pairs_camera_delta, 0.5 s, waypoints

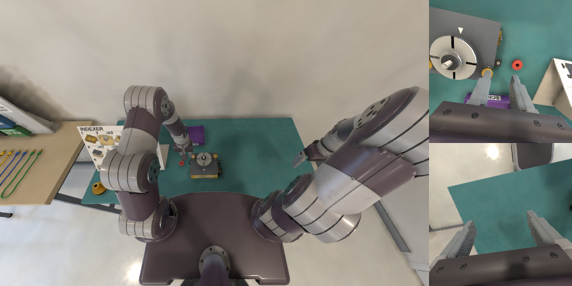R 391 88 605, 0 54 84, -100 0 0, 94. L -159 67 821, -1 54 84, -100 2 -2, 36. Base. Head 0 57. Camera 861, 0 -54 -84

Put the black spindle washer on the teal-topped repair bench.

R: position x=+1 y=+0 z=+0 rotation rx=+0.0 ry=-0.1 rz=+0.0 | L: position x=+87 y=-3 z=-16 rotation rx=-0.4 ry=+0.3 rz=-0.3 | base forward=+0 left=+0 turn_left=+0.0
